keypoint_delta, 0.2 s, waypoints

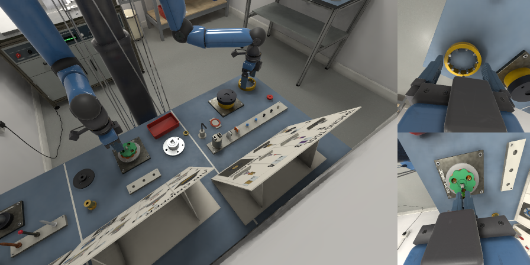R -338 593 356, 1 100 0, 55 -1 -84, 8. L 221 642 766, 0 100 0, -56 0 -83, 94. Base. Camera 680, -4 82 57, 100 5 0

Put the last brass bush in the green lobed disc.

R497500504508501486500500499 L500500500 B500500500
